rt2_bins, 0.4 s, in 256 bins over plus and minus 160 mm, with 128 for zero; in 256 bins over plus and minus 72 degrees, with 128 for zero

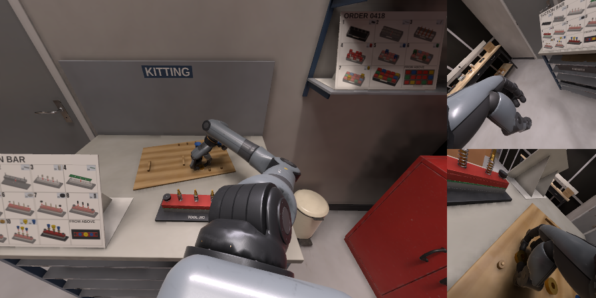R 310 -642 858, 0 0 -100, 85 52 0, 11, tips 17 26 107, 25 64 109, 6 44 71, -13 40 63. L 450 300 1128, 0 0 -100, -96 29 0, 32, tips 17 -22 124, 26 -71 124, 6 -71 124, -13 -40 67. Base. Head -77 36. Camera 69 -85 1415, 18 -78 -59, -98 -22 0

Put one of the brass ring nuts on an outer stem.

0 128 128 131 128 128 128 255 128 128 128 128 128 128 128 128 125 128 129 125 128 128 128 128 128 128 170 128 128 128 128 128 128 128 128 128 128 128 128 128 128 128 128 128
